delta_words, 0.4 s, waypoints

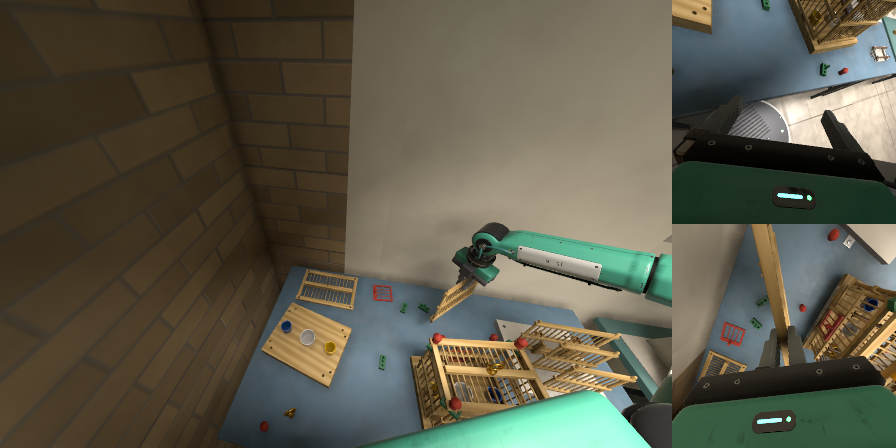R 414 623 433, 1 100 1, 50 1 -86, 11. L -27 724 -27, 60 69 41, 75 -32 -57, 110. Base. Head -10 40. Camera 892, 0 65 76, 100 0 0

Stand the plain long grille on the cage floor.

R left 121 near 3 tipnear 1 ccw 28 close 11 L right 0 B500500500
